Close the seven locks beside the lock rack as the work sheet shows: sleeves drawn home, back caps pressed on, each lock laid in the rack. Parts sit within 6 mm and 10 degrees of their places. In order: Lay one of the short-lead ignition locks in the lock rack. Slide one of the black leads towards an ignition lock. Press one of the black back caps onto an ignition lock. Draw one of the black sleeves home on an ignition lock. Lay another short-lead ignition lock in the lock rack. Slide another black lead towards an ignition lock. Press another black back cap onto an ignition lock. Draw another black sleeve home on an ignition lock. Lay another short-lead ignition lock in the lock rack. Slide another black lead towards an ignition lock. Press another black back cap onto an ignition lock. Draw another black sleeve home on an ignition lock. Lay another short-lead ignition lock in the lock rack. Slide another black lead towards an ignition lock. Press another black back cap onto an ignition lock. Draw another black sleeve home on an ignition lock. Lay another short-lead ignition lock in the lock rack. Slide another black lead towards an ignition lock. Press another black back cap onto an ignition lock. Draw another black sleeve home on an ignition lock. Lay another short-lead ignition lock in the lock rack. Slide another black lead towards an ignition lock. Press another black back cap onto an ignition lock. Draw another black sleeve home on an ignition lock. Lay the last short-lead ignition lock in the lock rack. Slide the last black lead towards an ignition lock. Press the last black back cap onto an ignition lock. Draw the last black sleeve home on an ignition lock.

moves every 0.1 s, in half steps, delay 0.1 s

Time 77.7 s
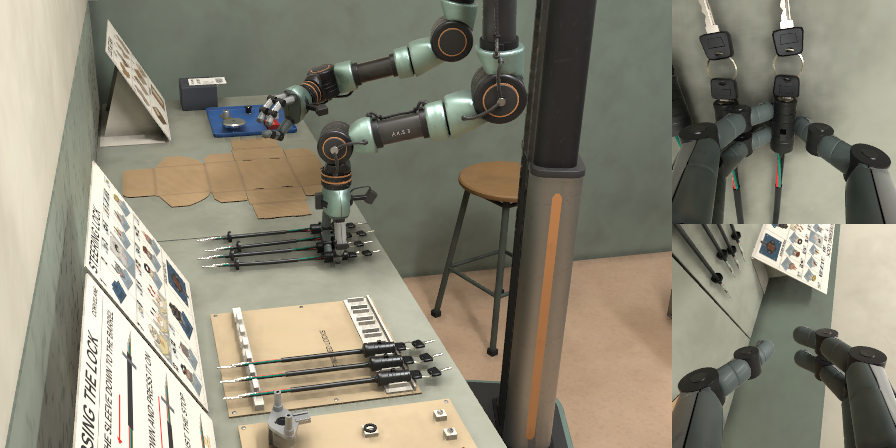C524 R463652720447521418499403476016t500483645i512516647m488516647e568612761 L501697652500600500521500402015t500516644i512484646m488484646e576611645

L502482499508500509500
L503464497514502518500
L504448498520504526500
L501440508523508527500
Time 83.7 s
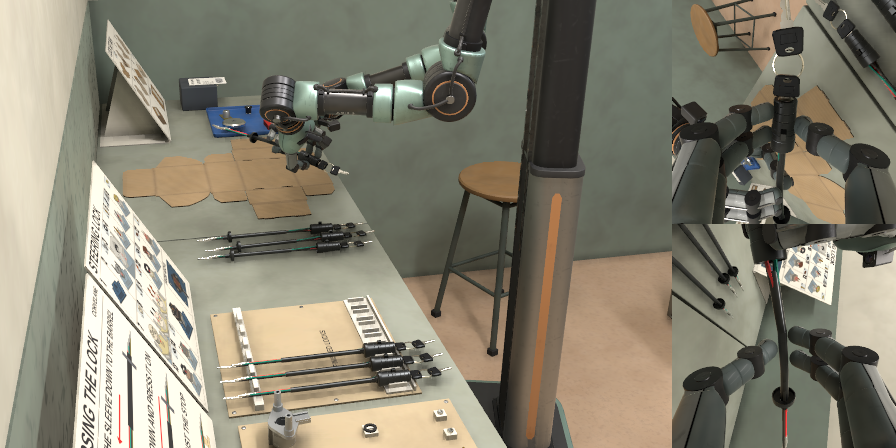C524 R469657706444521420497403477010t500485646i512512647m488513647e574611751 L487660691522573565449566444015t500516645i512484646m488484647e553611646

Ri500503499
hold
hold
hold
R513494514
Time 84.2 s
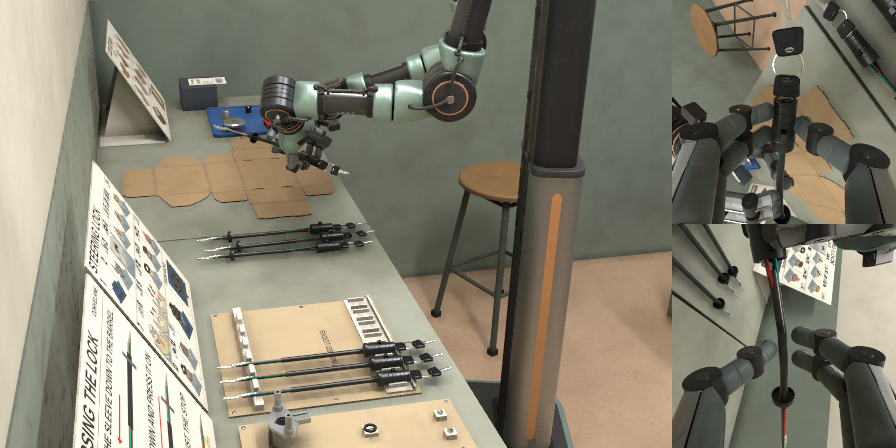C524 R469657706444521420497403477012t500485646i512515646m488514647e574611751 L487660691522573565449566444015t500516645i512484646m488484647e553611646

R517490530 Li500517493m500519491
R497490549499500498500
R466488558496500495500
R440490558495498493500
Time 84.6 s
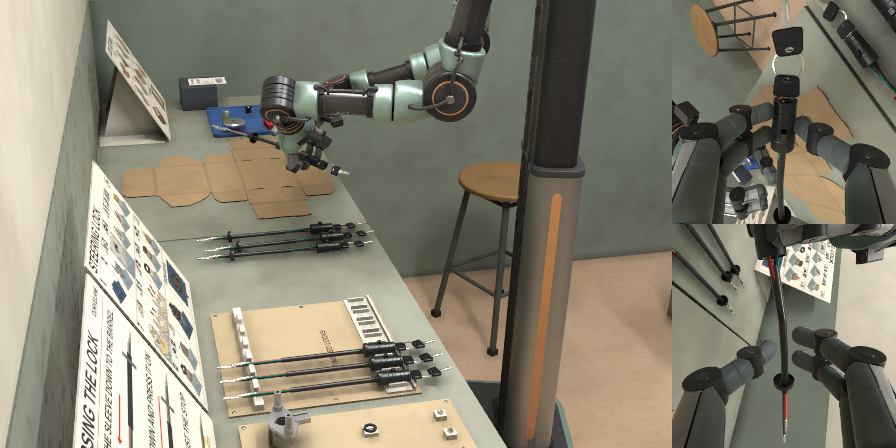C524 R470656712444521420497403477012t500485646i512515646m488514647e576612754 L487660691522573565449566444015t500517645i512484646m488484646e553611646

R428494550494498492500t500502500i500497500m500498500
R430496534t500504499i500498500
R440498517t500502500i500498500
R456502495t500503499i500498499m500498499
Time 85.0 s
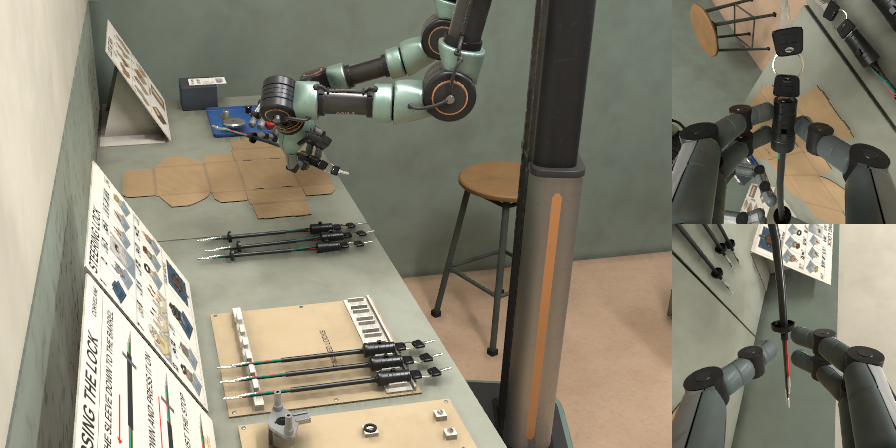C524 R457654722446520418493402480009t500487645i512513646m488513647e561611763 L487660691522573565449566444015t500517645i512484646m488484646e553611646

R472504479t500499500i500499500m500499500
R492504475
R510502478
R534502472500496496500
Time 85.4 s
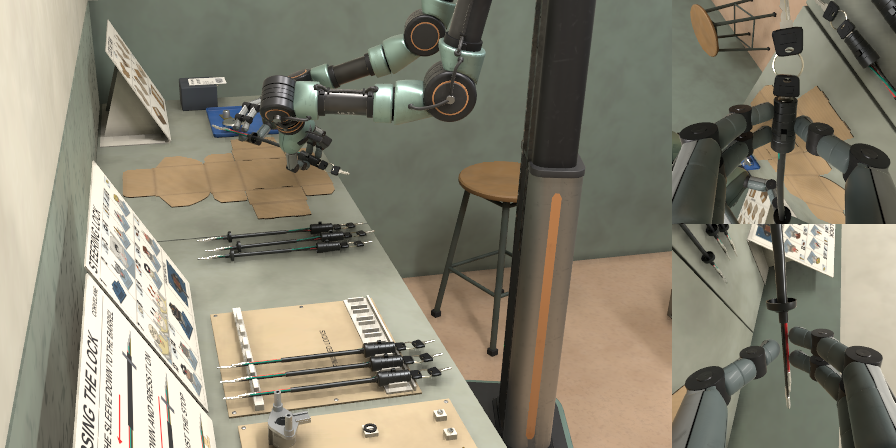C524 R450655720446521418493402480007t500487645i512512646m488512646e553609762 L487660691522573565449566444015t500517645i512484646m488484646e553611646

R550502465500488489500
R554502464497480482500
R547504467497474477500
R542504471498470475500 L500498500
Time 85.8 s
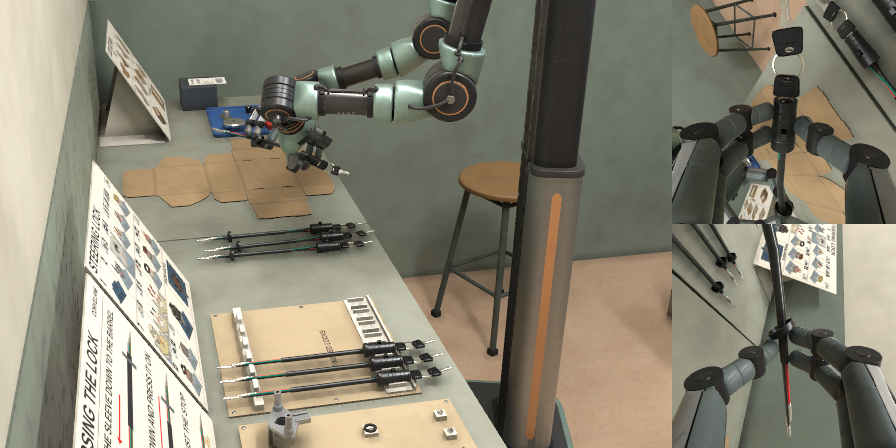C524 R458656713454524415487403480008t500487645i512512646m488512647e558610759 L487660691522573565449566444015t500517645i512484646m488484646e553611646

R540504472497470473500
R540504472497470473500
R544506470497470473500
R542504471497470473500
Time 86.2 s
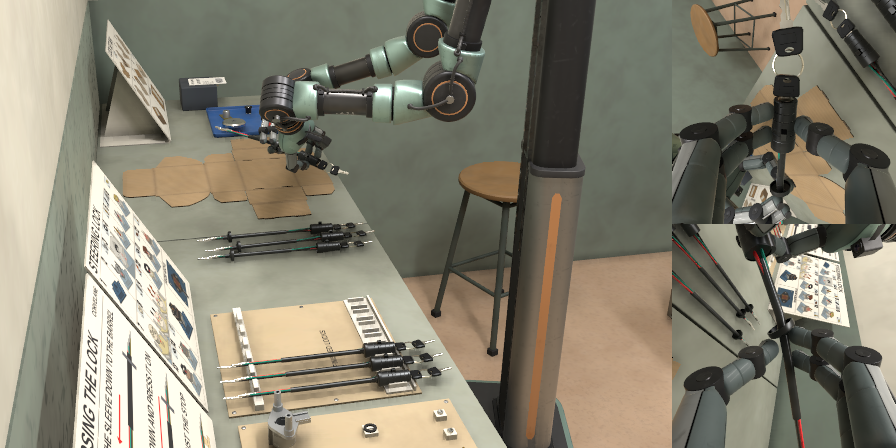C524 R467658707477528407474406478008t500487645i512512646m488512647e553609758 L487660691522573565449566444015t500517645i512484646m488484646e553611646

R540504472498472475500
R532502478498476481500
R523502483499484487500
R517502488499492494500
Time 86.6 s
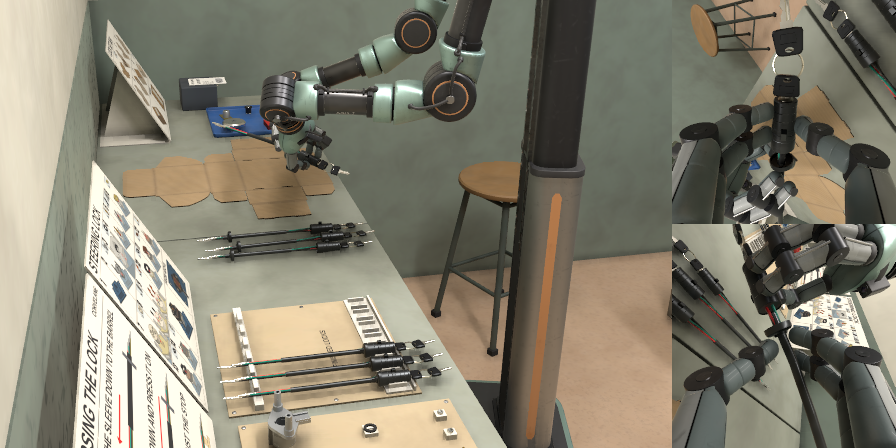C524 R475659701500528404463411474008t500487645i512512646m488512647e546606756 L487660691522573565449566444015t500517645i512484646m488484646e553611646

R518502490
R518500490
R516500491500500500500
R514502492
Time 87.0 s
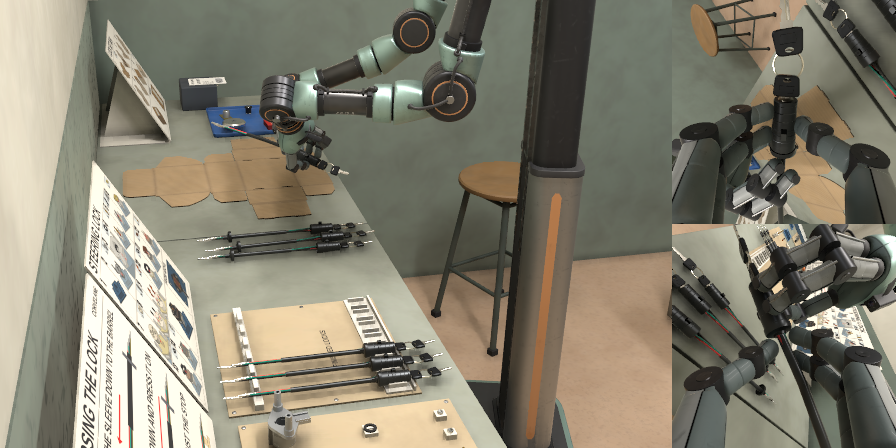C524 R478660699504528404461412473008t500487645i512512646m488512647e547606755 L487660691522573565449566444015t500517645i512484646m488484646e553611646

R512502493t500500501
hold
Rt500499501
Ri500499500
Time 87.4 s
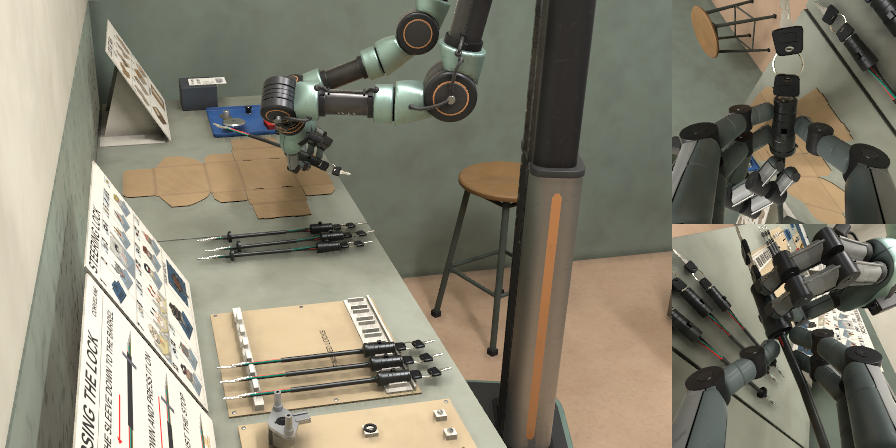C524 R479660699504528404461412472007t500488645i512513647m488512647e548607754 L487660691523573565449566444015t500516645i512484646m488484646e554611646

Rt500498501
R506498498t500494501i500503500m500504500
R500494511t500493501
R495488528t500492501i500504500
R493482551501506506500i500502500
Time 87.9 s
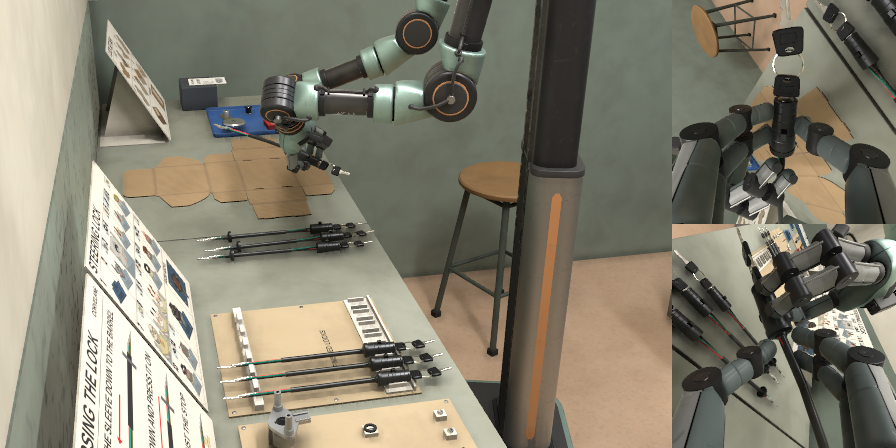C524 R479660700504528404461412472014t500483646i512515647m488515647e548607755 L487660691522573565449566444015t500517645i512484646m488484646e553611646

R493478564502512514500t500499500 L502500499
R491482556502518521500t500502500 L505502487496496500500
R484484535502522525500t500503499 L508506468493492499500
R478488520503524527500 L514514437487486499500
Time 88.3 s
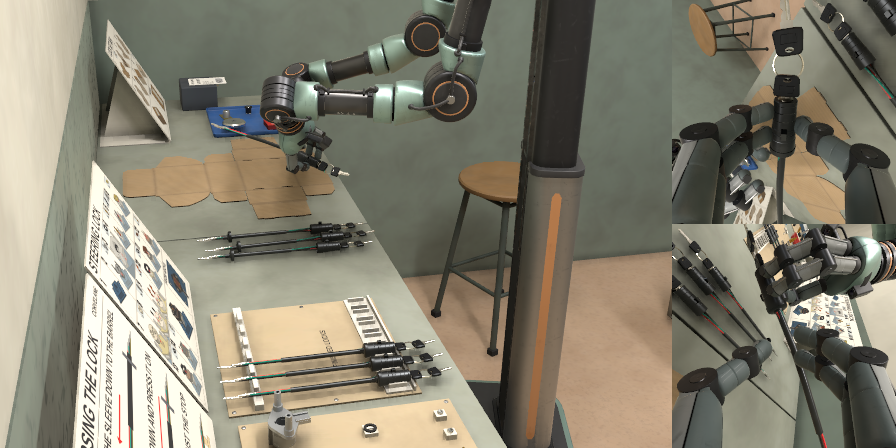C524 R476656711492529405468409475018t500481646i512516647m488516647e553609760 L487661690521574564451565442015t500517645i512484646m488484646e554611646

R477488517503526527500 L516520410482482499500
R474490515503524527500 L519524396480478498500
R475490517503524527500 L519522392480478498500
R476490519503524527500 L523520397480478498500
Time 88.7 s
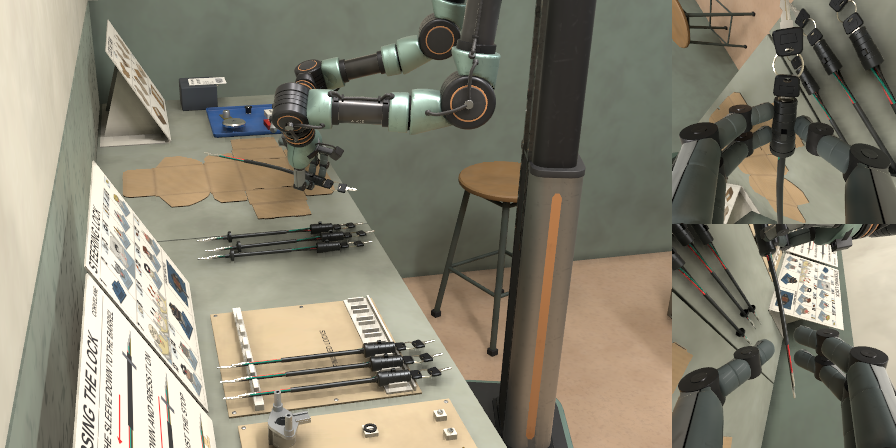C524 R470654715471528408481405477016t500483645i512516647m488516647e561611762 L490665672514581557460557429015t500517645i512484646m488484646e560611634

R476490521503526527500 L522520395478478499500
R479492518501522523500 L523518397480478498500
R482492514502520521500 L525518396480478498500
R487494510503514516500 L527518395480478498500
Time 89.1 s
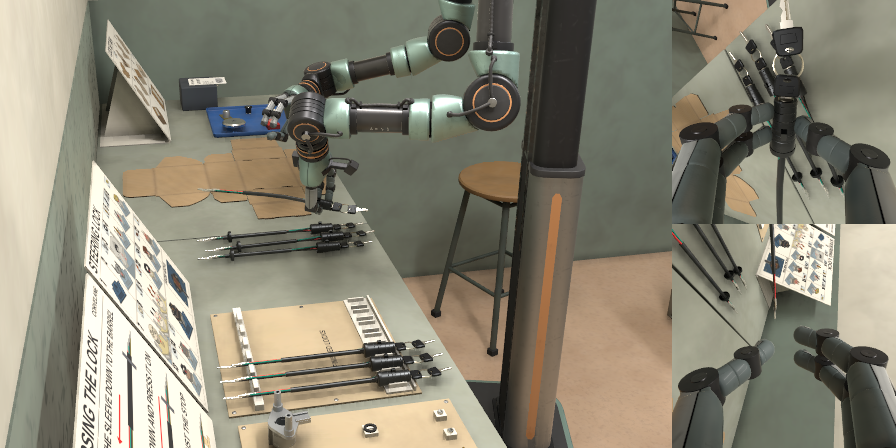C524 R465653718453523415494403477016t500483645i512516647m488516647e567611762 L494670650508588546473546416015t500517645i512484646m488484646e567609618

R492496506502510510500 L527516395480480498500
L527514395480480498500
L528512399480480500500
L532510397480480500500
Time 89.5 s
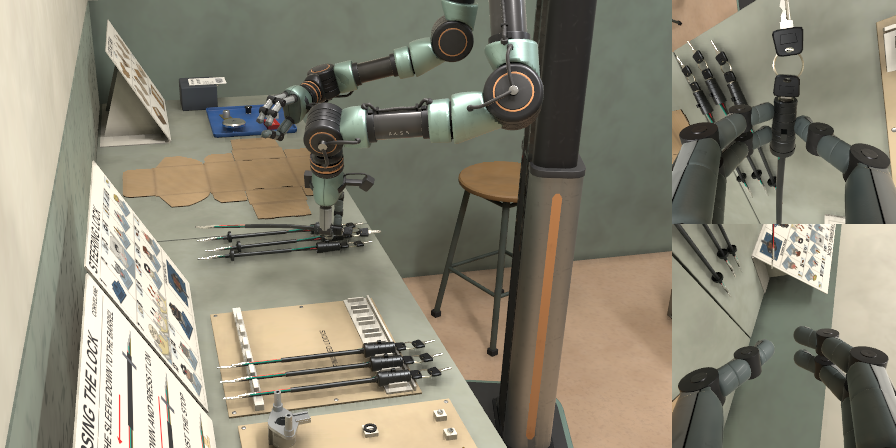C524 R463652719446521418499403476016t500483645i512516647m488516647e569612761 L499673628503594534486534407015t500517645i512484646m488484646e573601602

L533510394480480498500
L533508394480480498500
L533508399480480498500
L535506398480480498500
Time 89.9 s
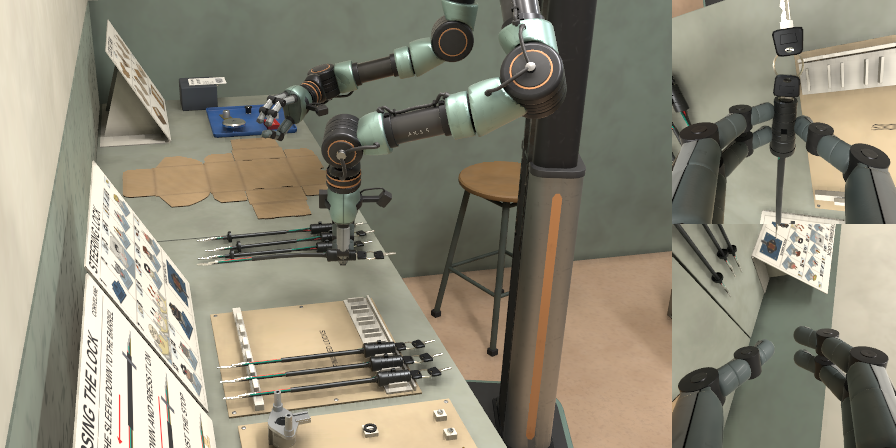C524 R463652719446521418499403476016t500483645i512516647m488516647e569612761 L505676606500598521500521402015t500517645i512484646m488484646e578591588

L535508398482480499500
L537510397482480499500
L537514404482482499500
L534520412482484499500
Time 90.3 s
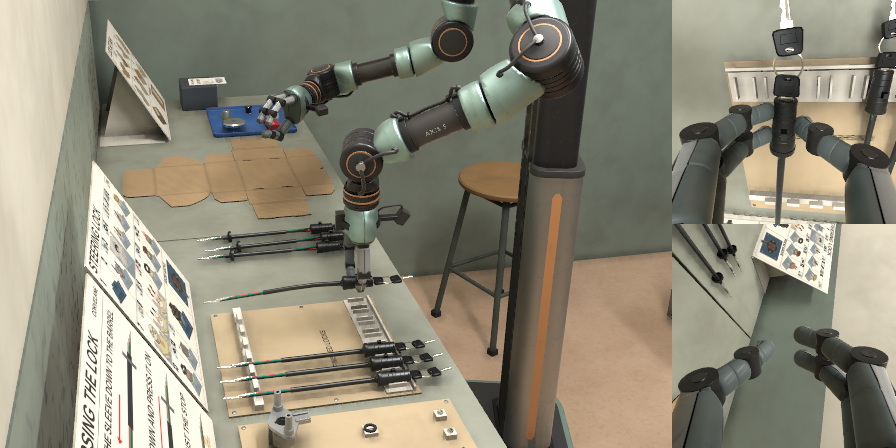C524 R463652719446521418499403476016t500483645i512516647m488516647e569612761 L511678585500600508515508401015t500517645i512484646m488484646e580579578

L528524429487486499500
L517526458491492499500
L508524483496496500500
L504512500
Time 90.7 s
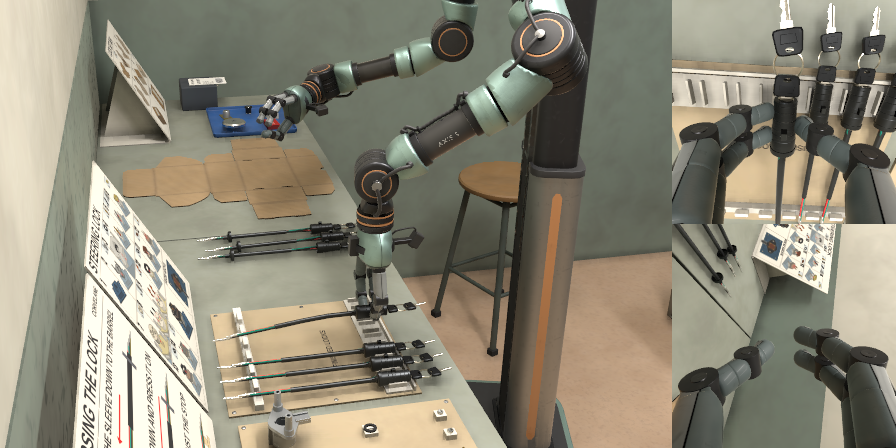C524 R463652719446521418499403476016t500483645i512516647m488516647e568612761 L516684572500600500522500403015t500517645i512484646m488484646e580577577

L503502503
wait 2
L503498501
hold
L501500502
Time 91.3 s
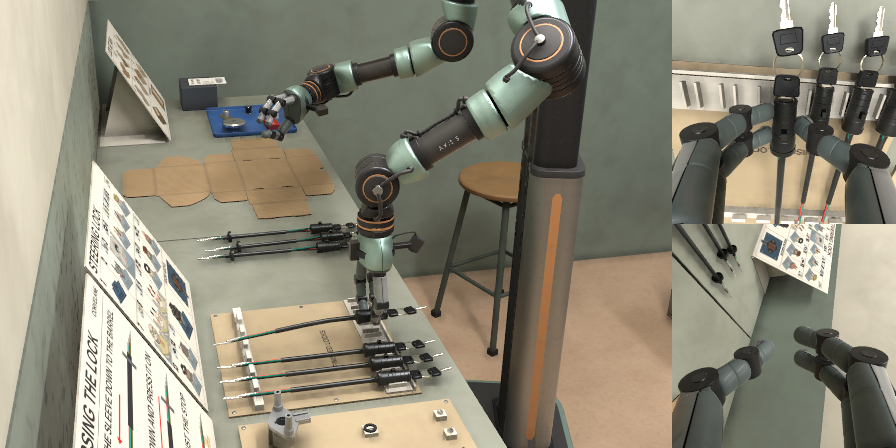C524 R463652719446521418499403476016t500483645i512516647m488516647e569612761 L516685572500600500523500403015t500517645i512484646m488484646e580579578

L502506504
L503516503
L503524503
L503526503
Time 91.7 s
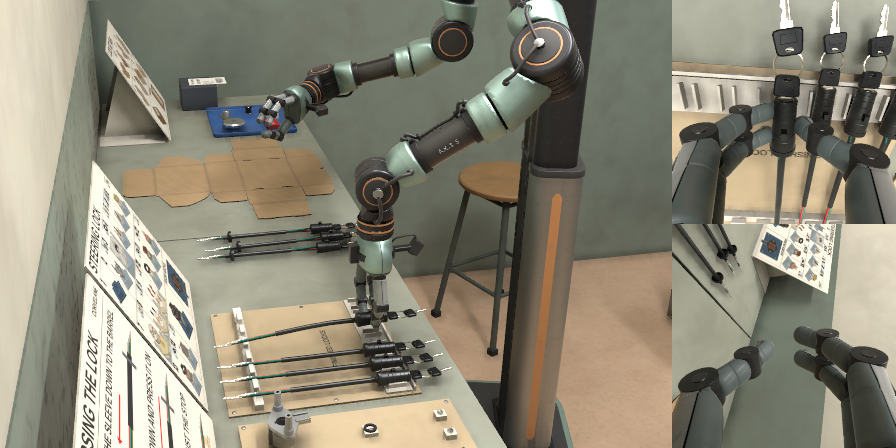C524 R463652719446521418499403476016t500483645i512516647m488516647e568612761 L516687572500600500523500403015t500517645i512484646m488484646e580581580

L504524500
L505520502
L505512502
L503506503t500489495i500508497m500510496
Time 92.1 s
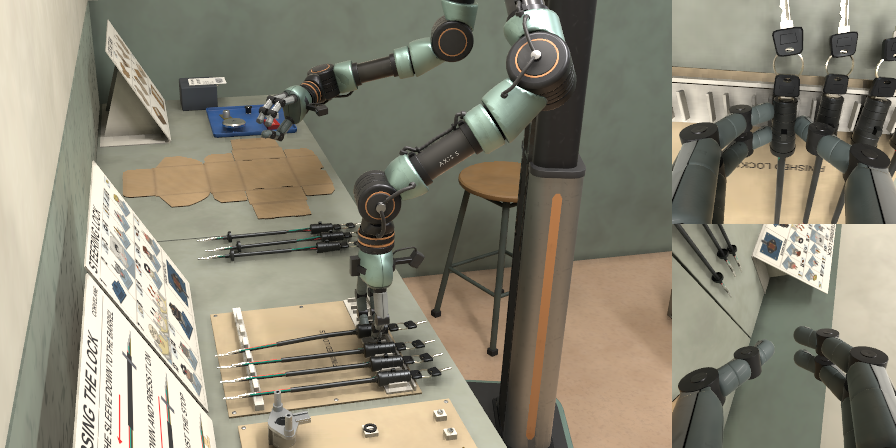C524 R463652719446521418499403476016t500483645i512516647m488516647e568612761 L517693572500600500523500403015t500517645i512484646m488484646e579586584

Lt500501500i500501500m500501500
Lt500501500i500499500m500499500
Lt500502500i500497500m500497500
hold
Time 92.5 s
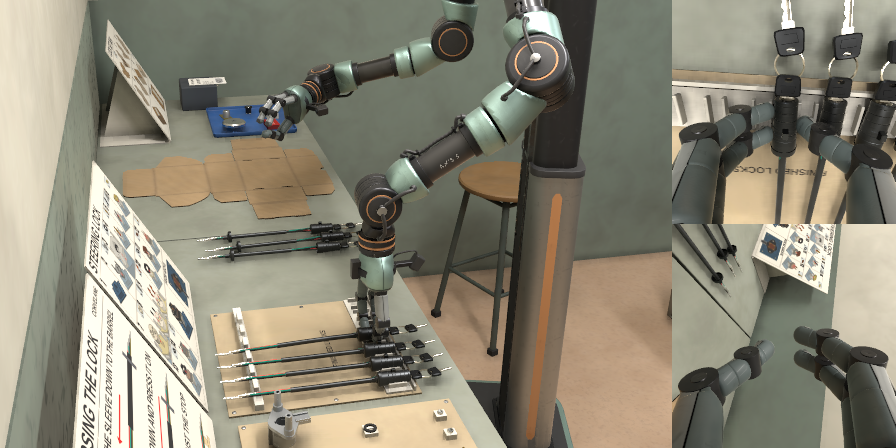C524 R463652719446521418499403476016t500483645i512516647m488516647e569612761 L517694573500600500523500403019t500519645i512484646m488484646e579587585

hold
Lm500499500
Lt500501500i500499500m500499500
hold
Li500499500m500499500
hold
Lt500501500
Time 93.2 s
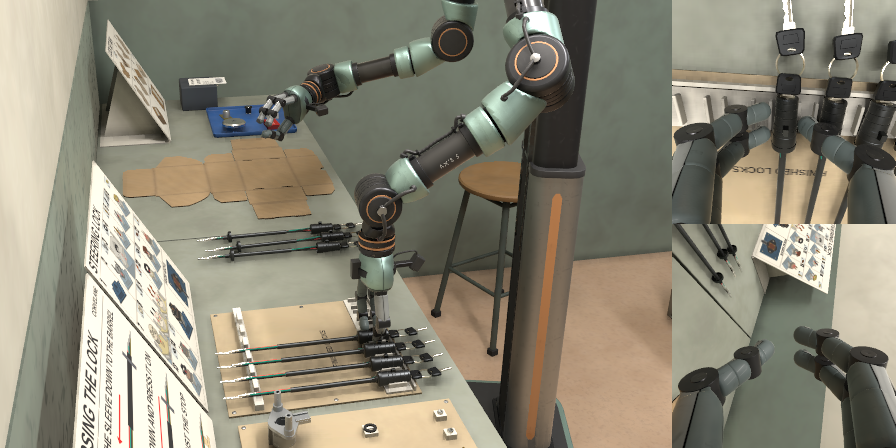C524 R463652719446521418499403476016t500483645i512516647m488516647e568612761 L517694573500600500523500403024t500521645i512480646m488480646e579587585

hold
hold
L503496503
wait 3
L501484502
L500468504
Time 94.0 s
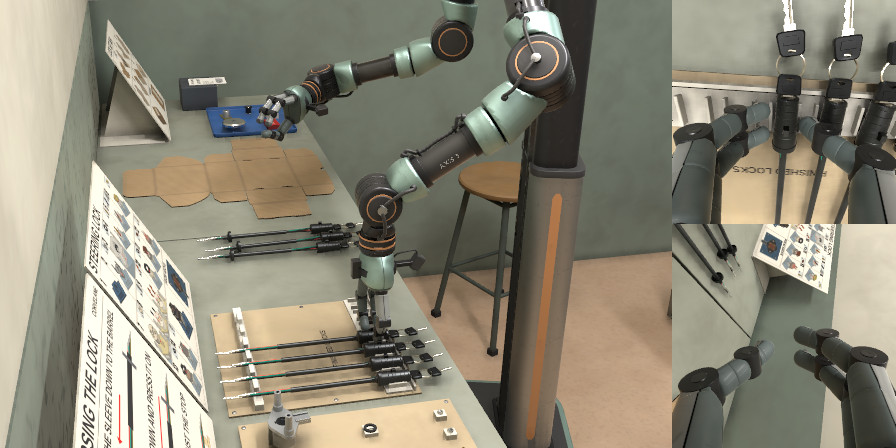C524 R463652719446521418499403476016t500483645i512516647m488516647e568612761 L517693573500600500523500403024t500522645i512480646m488480646e580587585

L497448519
L494442542t500501500i500498500m500498500
L487454571
L484478590
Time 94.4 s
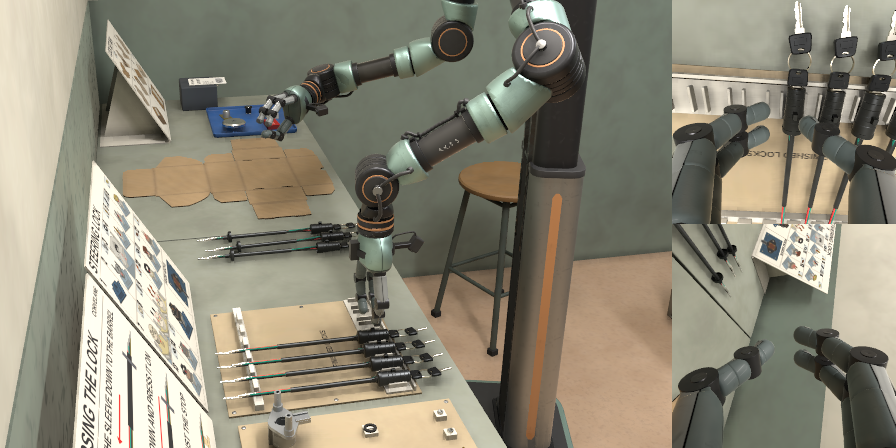C524 R463652719446521418499403476016t500483645i512516647m488516647e568612761 L516685576500600500523500403025t500522645i512480646m488480646e581581579

L480492600
L482498599500502500500
L479498598
L480498600
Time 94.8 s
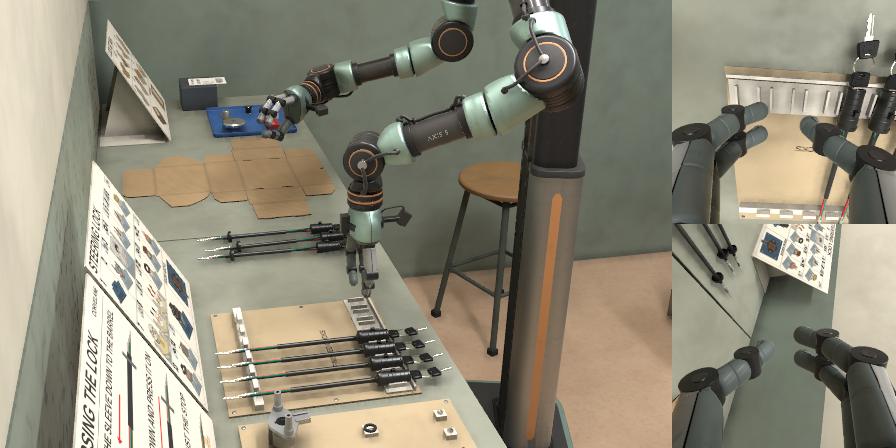C524 R463652719446521418499403476016t500483645i512516647m488516647e568612761 L512682595500600500522500403027t500523645i512478646m488478646e583589588

L480500600
L482502599
L482506590
L485510576
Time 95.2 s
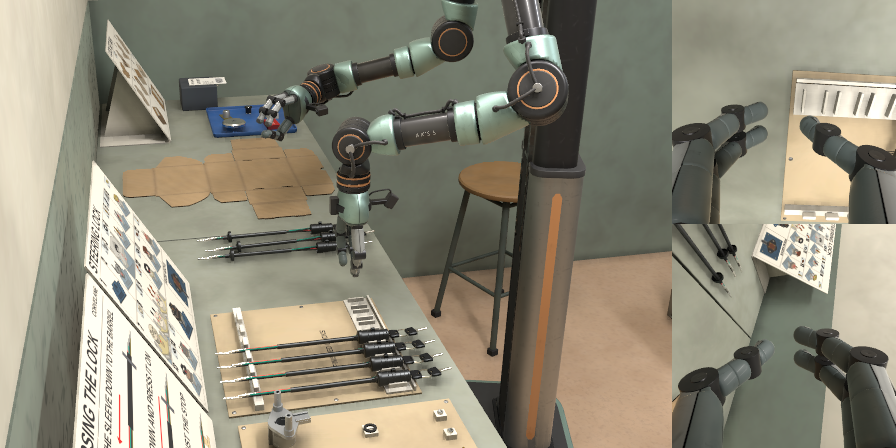C524 R463652719446521418499403476016t500483645i512516647m488516647e568612761 L508683615500600500522500402027t500523645i512478646m488478646e584601606

L491516550
L498516525
L501510506
hold
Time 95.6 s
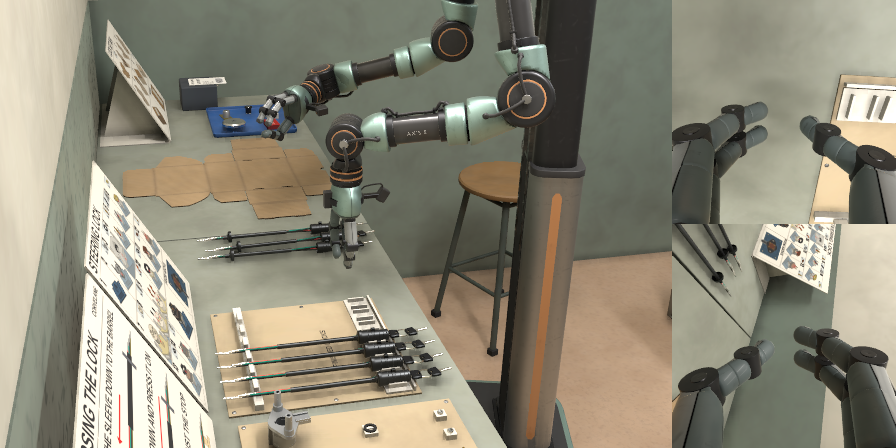C524 R463652720446521418499403476016t500483645i512516647m488516647e569612761 L505686626500600500522500402027t500523645i512478646m488478646e582607618

L502500499
hold
hold
B502492500
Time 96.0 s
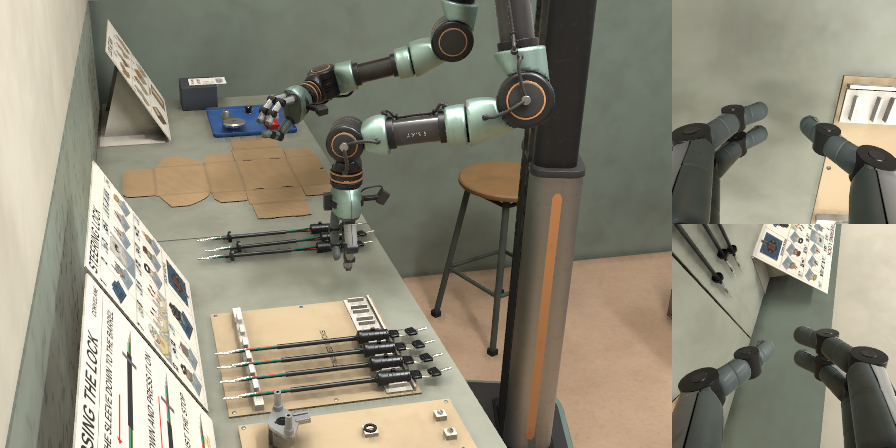C524 R463652719446521418499403476016t500483645i512516647m488516647e569612761 L505686626500600500522500402027t500523645i512478646m488478646e582607619

B507478500
B512462501
R498500516498500501500 B515451501
B516444500
